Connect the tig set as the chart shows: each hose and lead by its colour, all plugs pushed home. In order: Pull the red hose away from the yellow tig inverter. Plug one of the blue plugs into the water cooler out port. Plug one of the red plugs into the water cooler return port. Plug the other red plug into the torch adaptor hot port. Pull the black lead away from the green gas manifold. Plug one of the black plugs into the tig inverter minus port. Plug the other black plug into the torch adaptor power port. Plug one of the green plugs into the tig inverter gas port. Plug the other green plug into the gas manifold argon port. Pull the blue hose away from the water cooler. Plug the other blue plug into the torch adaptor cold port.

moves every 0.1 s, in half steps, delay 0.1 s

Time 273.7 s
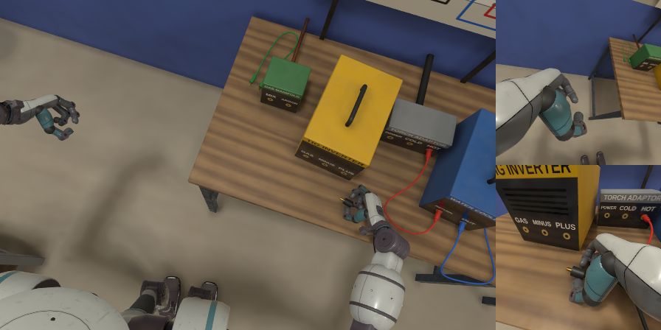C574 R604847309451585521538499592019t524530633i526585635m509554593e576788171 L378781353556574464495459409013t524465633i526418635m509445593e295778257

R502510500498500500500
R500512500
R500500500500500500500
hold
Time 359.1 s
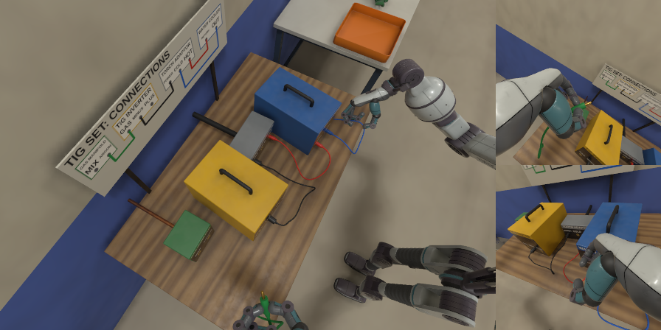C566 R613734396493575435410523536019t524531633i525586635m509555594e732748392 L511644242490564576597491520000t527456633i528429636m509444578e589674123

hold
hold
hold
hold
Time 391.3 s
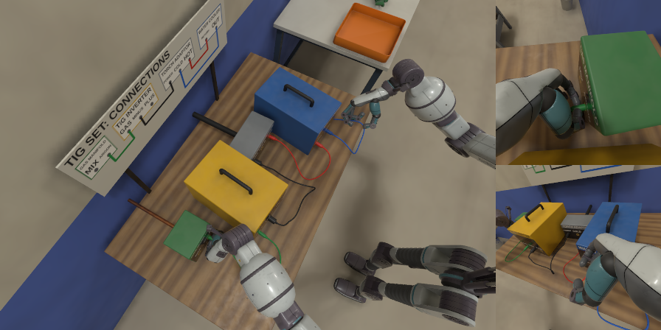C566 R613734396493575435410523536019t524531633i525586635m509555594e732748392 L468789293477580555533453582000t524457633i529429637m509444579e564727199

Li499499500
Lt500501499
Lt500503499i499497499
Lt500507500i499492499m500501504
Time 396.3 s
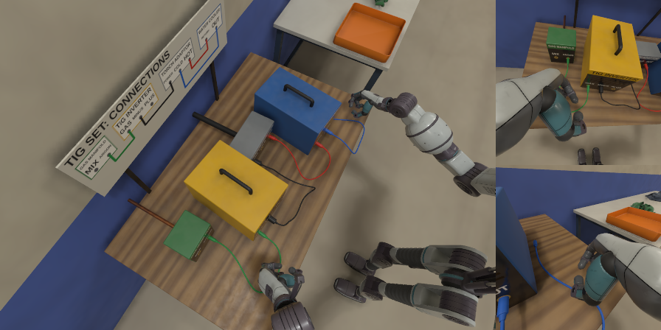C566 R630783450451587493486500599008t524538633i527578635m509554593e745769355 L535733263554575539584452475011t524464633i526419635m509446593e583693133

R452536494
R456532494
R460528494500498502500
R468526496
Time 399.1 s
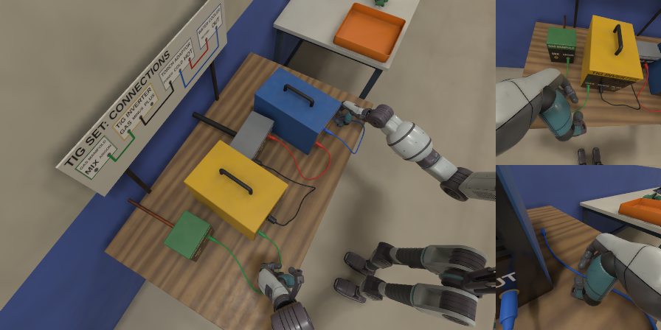C566 R615801448450586493486500599007t525539633i527577635m509554593e732773351 L535733263554575539584452475011t524464633i526419635m509446593e583693133

Ri500495500
Rt500503500i501495500
Rt500503500i501495500
Ri501495500
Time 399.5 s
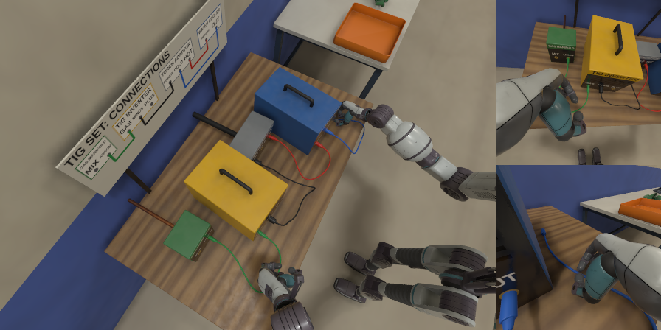C566 R615801448450586493486500599000t525544633i527571635m509554593e732773351 L535733263554575539584452475011t524464633i526419635m509446593e583693133

Rt499503500i500495500
Rt499504500i500495500
R500502500t500504500i501495499
Rt500505500
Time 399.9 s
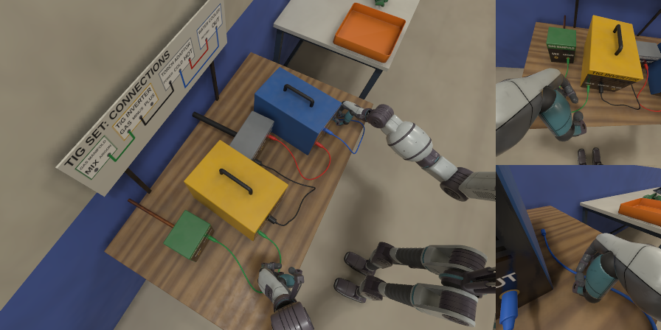C566 R615801448450586493486500599000t524546634i528566636m509554593e732773351 L535733263554575539584452475011t524464633i526419635m509446593e583693133

R500504500498500498500t500502499i500498499
Rt500505497i500495497m500500498
R498504500500500500500t501507496i501492495m500499496
Rt501508496
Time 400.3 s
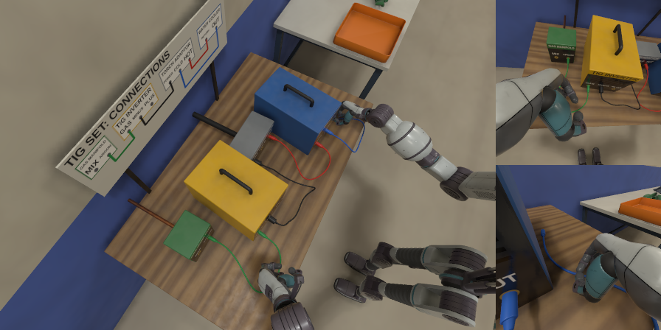C566 R615801448451587493486501599000t524547634i528566636m509554592e732773352 L535733263554575539584452475011t524464633i526419635m509446593e583693133

Rm500500496
R502502502t501510495i502490494m500500496
R510496508t502516491i503485490m500500496
R518488518500498500500t503521488i504481487m500500496
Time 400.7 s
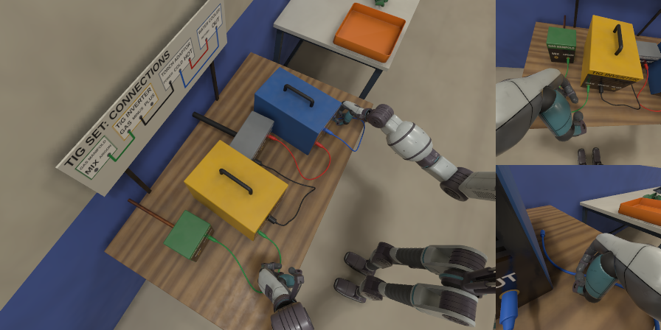C566 R615801448450587493486500599000t524547634i528565636m509554586e732773351 L535733263554575539584452475011t524464633i526419635m509446593e583693133

R524484522t503519489i504482488m500500496
R526486524500496500500i503483488m500500496
R530490526500496500500i504482488m500500497
R532492528500496500500t503519489m500501497
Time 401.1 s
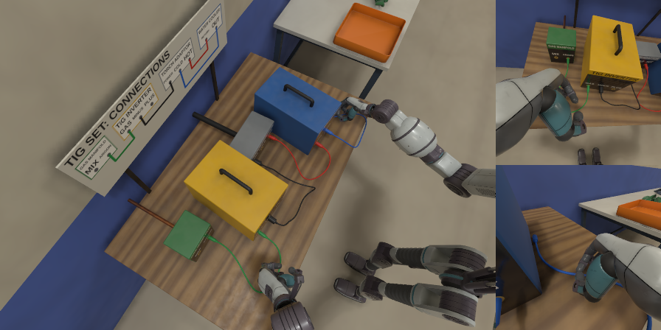C566 R620798453451587492484500599000t524547634i528565636m509554581e736771355 L535733263554575539584452475011t524464633i526419635m509446593e583693133

R538498530500494500500i504481487
R542500534500494502500t503520488m500502499
R544500536500494502500i504481486
R544500534500494500500t503521487i504480485
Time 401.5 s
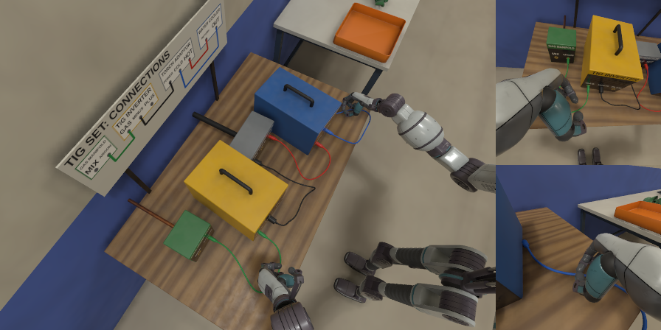C566 R628798460451586490480500598000t524547634i528565636m509556579e742768360 L535733263554574539584452475011t524464633i526419635m509446593e583693133

R544502530500494500500
R544504526500494500500i504480485
R544504522500494500500
R542502518500494500500
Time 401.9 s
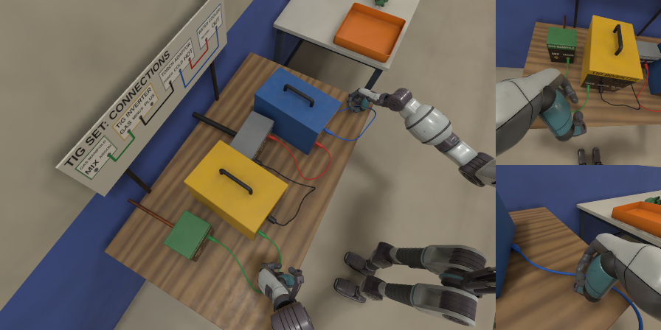C566 R637798466451586488476500597000t524548634i528565636m509556579e750763364 L535733263554574539584452475011t524464633i526419635m509446593e583693133

R544506516500494500500
R544508514500494500500
R544508512500494500500
R542506510500494500500
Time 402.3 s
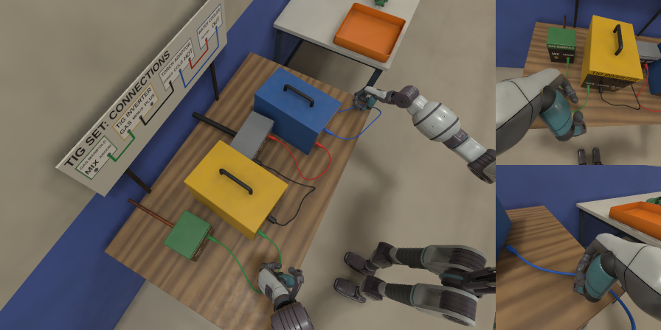C566 R646799469452587486472500596000t524548634i528565636m509556579e757759366 L535733263554574539584452475011t524464633i526419635m509446593e583693133

R538506508500494500500
R528504508
R516502504500498500500
hold
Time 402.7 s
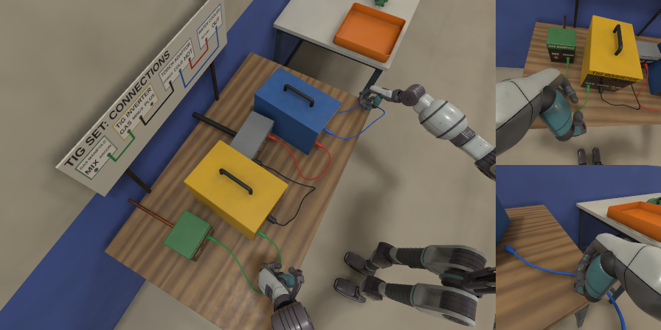C566 R654801471452586484468500595000t524548634i528565636m509556579e762756367 L535733263554575539584452475011t524464633i526419635m509446593e583693133

R500500500
hold
hold
R512500500
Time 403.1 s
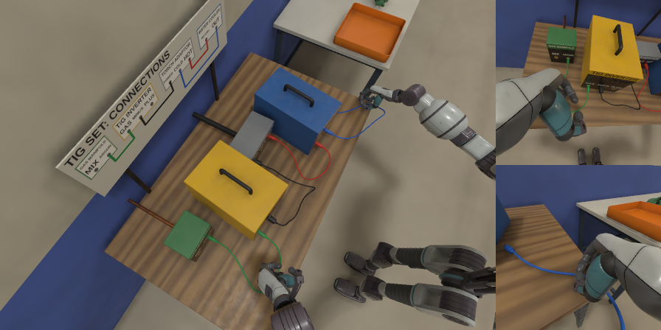C566 R654801471452586484468500595000t524548634i528565636m509556579e763755367 L535733263554575539584452475011t524464633i526419635m509446593e583693133

R524498498
R530498496
R528500496500498500500
R526500496
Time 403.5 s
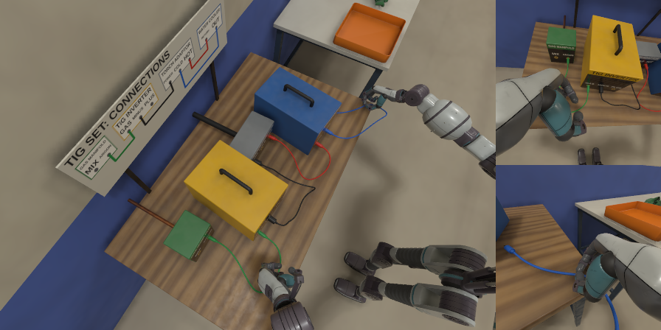C566 R659800470452587484468500595000t524548634i528565636m509556579e766755366 L535733263554574539584452475011t524464633i526419635m509446593e583693133

R526498498
R516500500
hold
R500500500
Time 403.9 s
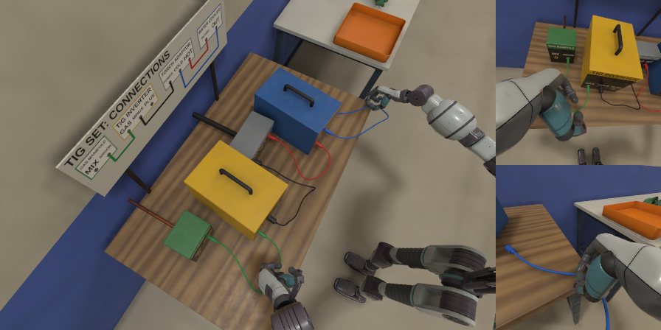C566 R663800470452586484467500595000t524548634i528565636m509556579e769753365 L535733263554575539584452475011t524464633i526419635m509446593e583693133

hold
hold
hold
hold
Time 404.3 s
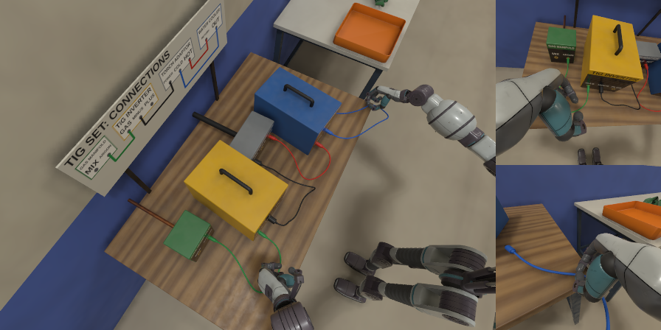C566 R663800470453586484467500595000t524548634i528565636m509556579e769753365 L535733263554575539584452475011t524464633i526419635m509446593e583693133

Ri504481486
Rt502509494i502493493m500499503
Rt500490499i498514499m500500507
Rt499478501i496525500m500499511
Rt499474502i495528501m500500508
Rt500485501i498516501m500499506
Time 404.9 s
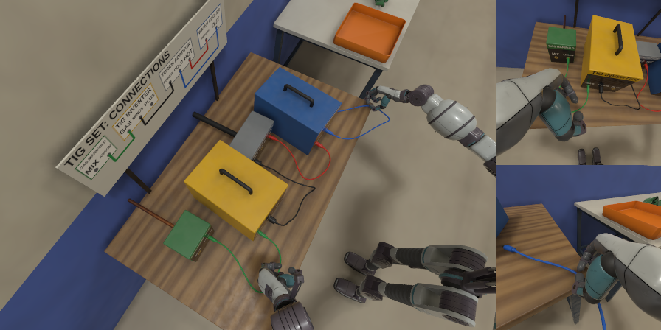C566 R663800470453587484467500595000t525544633i528571635m509556584e769753365 L535733263554575539584452475011t524464633i526419635m509446593e583693133

Rt500494500m500499504
hold
hold
hold
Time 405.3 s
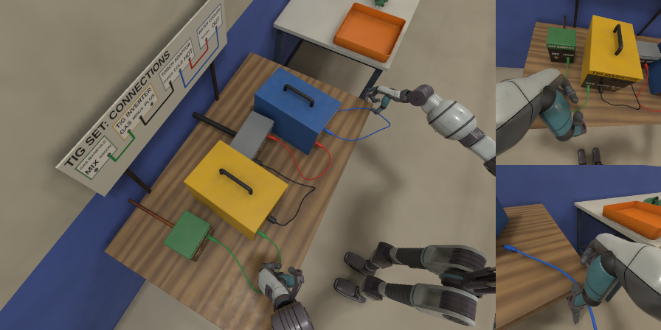C566 R663800470453587484467500594030t524523635i525593636m509554593e769753365 L535733263554575539584452475011t524464633i526419635m509446593e583693133

hold
hold
R502472492
R498446484
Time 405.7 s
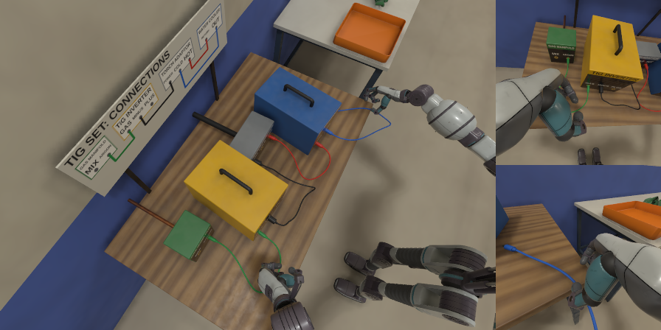C566 R663800470453587484467500594030t524523635i525593636m509554593e769753365 L535733263554575539584452475011t524464633i526419635m509446593e583693133

R470438480
R436452477500502500500
R406470481500504502500
R394486483498504504500
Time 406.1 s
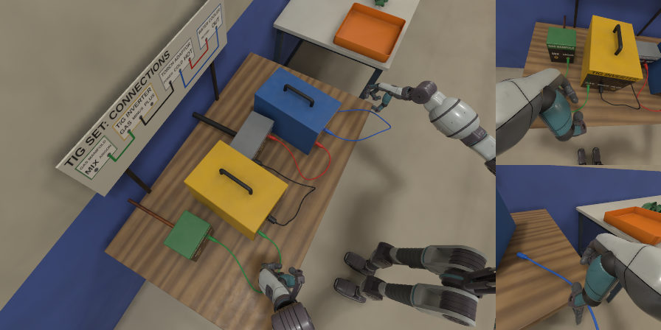C566 R657789466452586484468499595030t524523635i525593636m509554593e769753366 L535732263554575539584452475011t524464633i526419635m509446593e583693133

R396486485498506506500
R404480485498506506500
R418480489498506506500
R432488493498506506500
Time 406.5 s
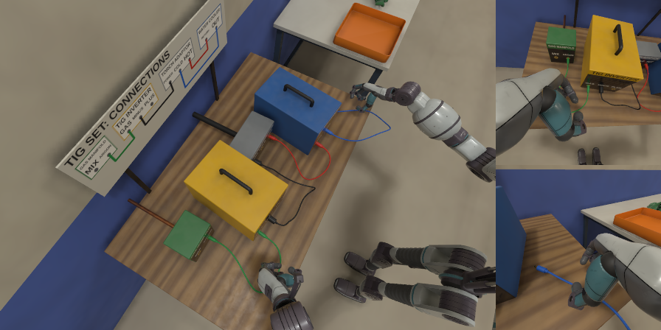C566 R635785463449585485472500596030t524523635i525593636m509554593e754759368 L535733263554575539584452475011t524464633i526419635m509446593e583693133

R450494498498506506500
R464496502
R482498502500502502500
hold
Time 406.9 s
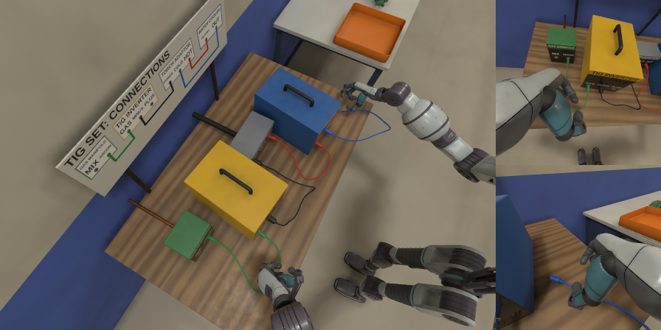C566 R623783462445583486476500597030t524523635i525593636m509554593e744762369 L535733263554575539584452475011t524464633i526419635m509446593e583693133

hold
hold
hold
hold
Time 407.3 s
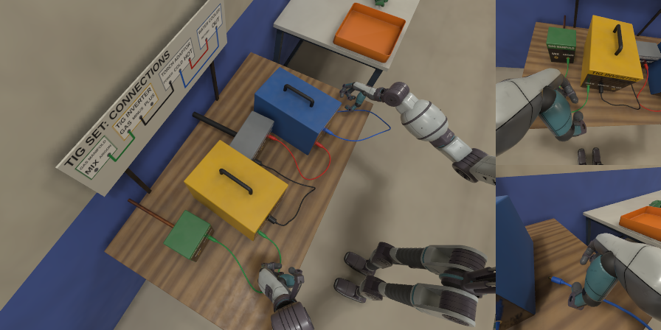C566 R623783462445582486476500597030t524523635i525593636m509554593e743763369 L535733263554575539584452475011t524464633i526419635m509446593e583693133

R476514496500502502500t500504499i500496499
R454528490500506502500t500507499i500493499
R442536485500508500500t500510499i501490499
R440536485500508500500t500501499i500499499m500500499
R446534486500506500500t501507497i501493497m500500497
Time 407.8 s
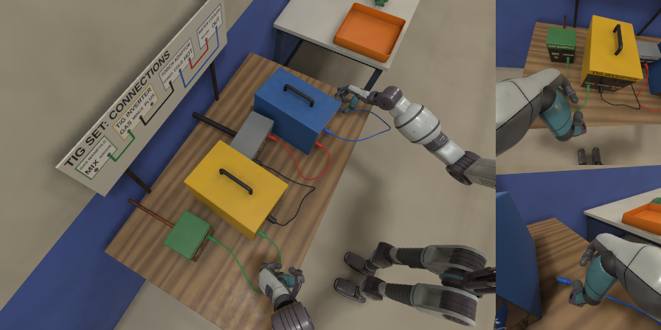C566 R615788461444582488479500598020t524529634i525586635m509554593e736766366 L535733263554575539584452475011t524464633i526419635m509446593e583693133

R454532488500506500500t500498500i500497500m499500500
R468528492t500502501m500500501
R478524496502504500500t500501501
R490526498t500501500i500499500
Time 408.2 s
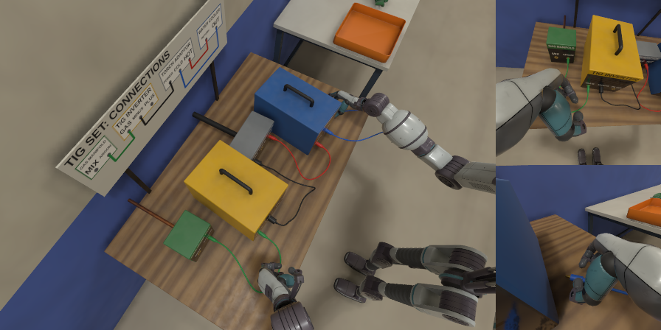C566 R605794458443582490483501598016t524531633i526582635m508554592e726769363 L535733263554575539584452475011t524464633i526419635m509446593e583693133

R496524498t501507497i502492497m500500498
R502516500t500501500i500500501m499500500
Ri500502501m500500501
Rm500500501
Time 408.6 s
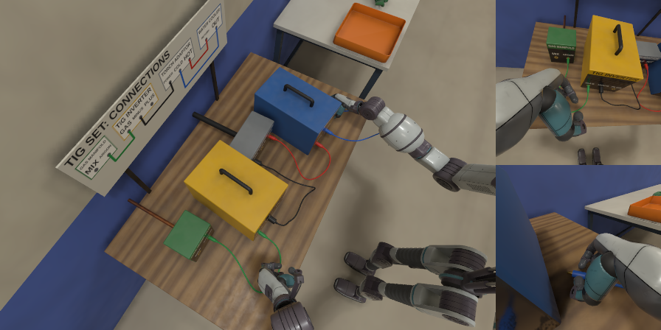C566 R604799458443582491484500599009t525536632i527578634m509554592e725770361 L535733263554575539584452475011t524464633i526419635m509446593e583693133

hold
hold
R500504500
R500508500
R500512500
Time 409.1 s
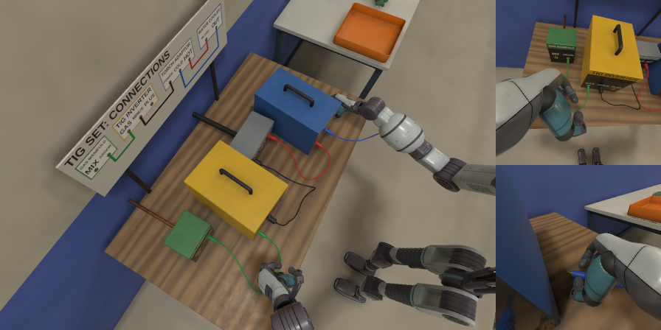C566 R604799458443582491484500599013t524534633i526582635m509554593e725770361 L535733263554575539584452475011t524464633i526419635m509446593e583693133

R500512500
R500510500
R500500500
hold
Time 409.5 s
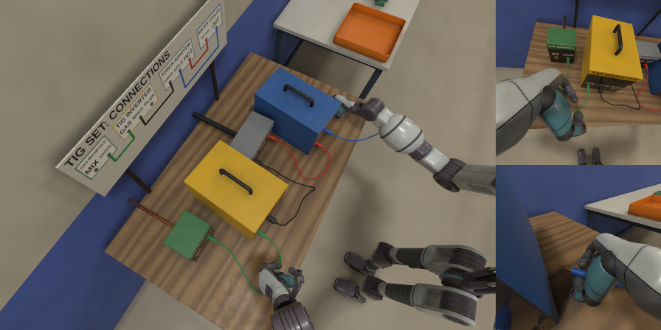C566 R604801458443582491484500599013t525534633i526582635m509554593e725771360 L535733263554575539584452475011t524464633i526419635m509446593e583693133

hold
hold
hold
hold
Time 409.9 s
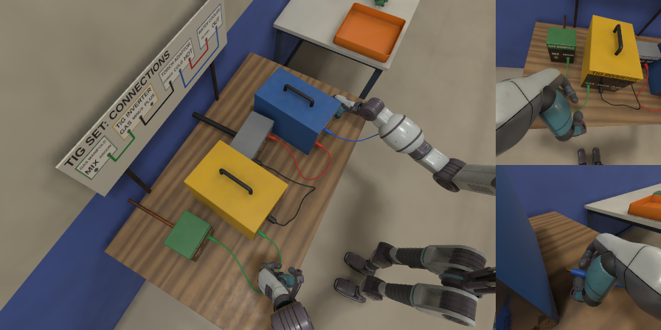C566 R604801458443582491484500599013t524534633i526582635m509554593e725771360 L535733263554575539584452475011t524464633i526419635m509446593e583693133

Rm500501501
Rt500503500i500497500
Rt500505500i500495500
Ri500495500
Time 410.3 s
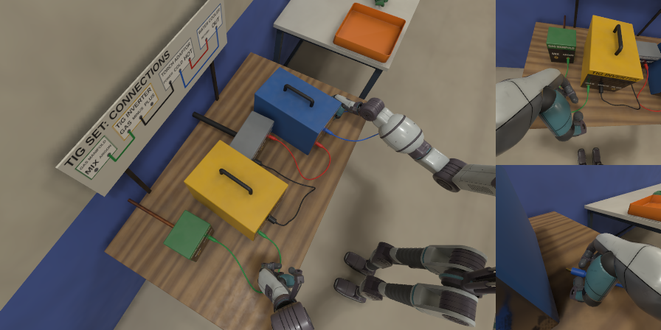C566 R604801458443582491484500599013t524535633i526581635m509555593e725771360 L535733263554575539584452475011t524464633i526419635m509446593e583693133

Ri501495500
Ri501495500
Rt500501500i501495500
Rt500499500i499500500
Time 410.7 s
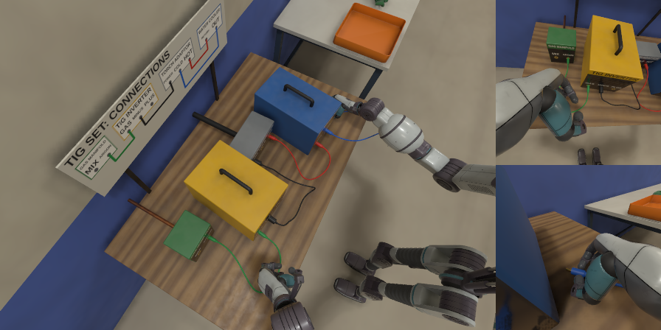C566 R604801458443582491484500599005t524539633i527575635m509555593e725771360 L535733263554575539584452475011t524464633i526419635m509446593e583693133

Rt500502499i500497499m500499499
R500502500t500505498i501494497m500499496
Rt500507497i501492496
R500502500t500507498i501493497m500500496
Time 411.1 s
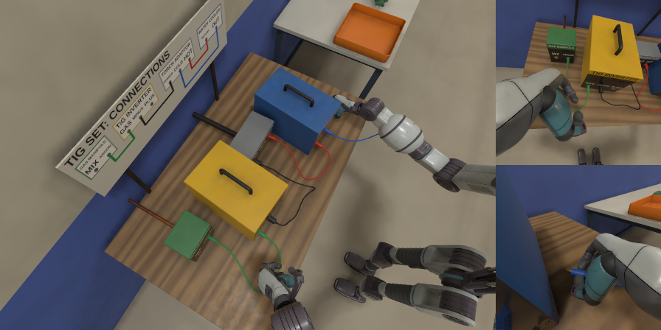C566 R604801458443582491484500599003t524539633i527572635m509554592e725771360 L535733263554575539584452475011t524464633i526419635m509446593e583693133

Rm500500496
Rt501507498m500500496
R500504500m500500496
Rm500500496
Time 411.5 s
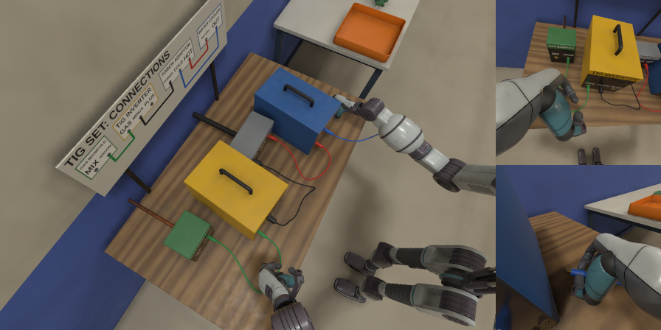C566 R604801458443582491484500599002t524540633i527572635m509554587e725771360 L535733263554575539584452475011t524464633i526419635m509446593e583693133

R498502500
Rm500500496
hold
hold
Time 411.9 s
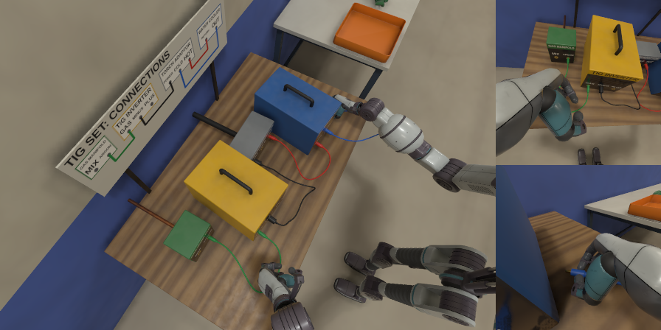C566 R604801458443582491484500599002t524540633i527572635m509554582e725771360 L535733263554575539584452475011t524464633i526419635m509446593e583693133

Rm500501498
hold
R502486500t501512495i502489494m500501500
R508460502t502518491i504483490
R512434500t503520490i504482489
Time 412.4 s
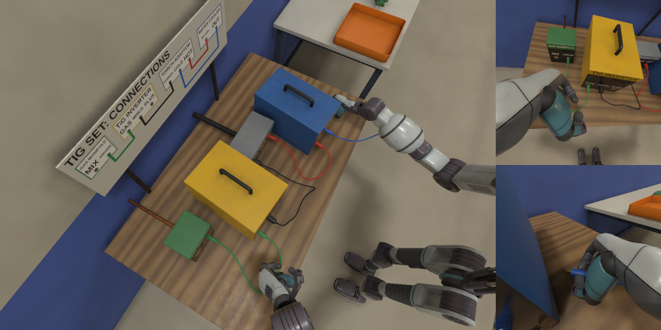C566 R604800458443582491484500599002t524541633i527571635m509555579e725771360 L535733263554575539584452475011t524464633i526419635m509446593e583693133

R514420494498500500500t503520491i504481489
R516414488494498498500m500500499
R514410486494498498500
R514412484494498498500
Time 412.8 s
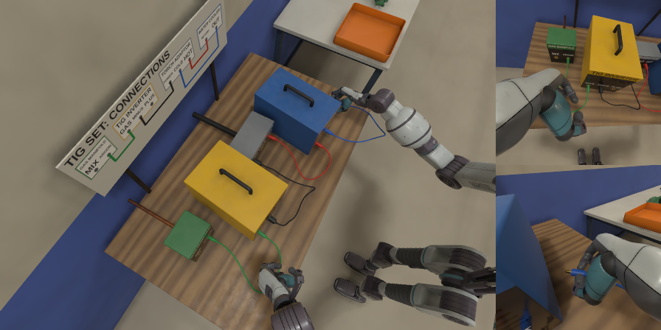C566 R608782457444582489484502599001t524542633i527571635m509556579e727769363 L535733263554575539584452475011t524464633i526419635m509446593e583693133

R514412482492498498500
R514410482492498498500
R512410482492500498500
R512412480492500498500e500478538
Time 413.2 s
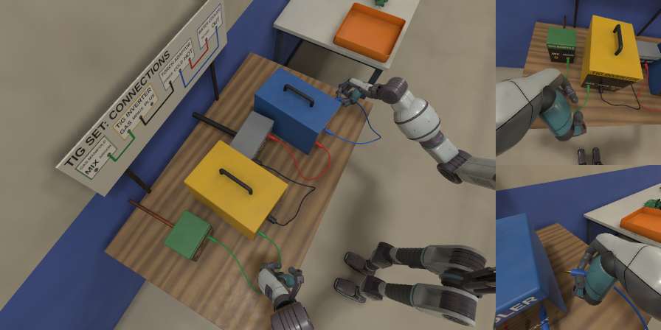C566 R611764453444582485484506598001t524542633i527571635m509556579e729766368 L535733263554574539584452475011t524464633i526419635m509446593e583693133

R510412476492498498500
R506414470492498498500
R500416464494502498500
R490426452494504498500
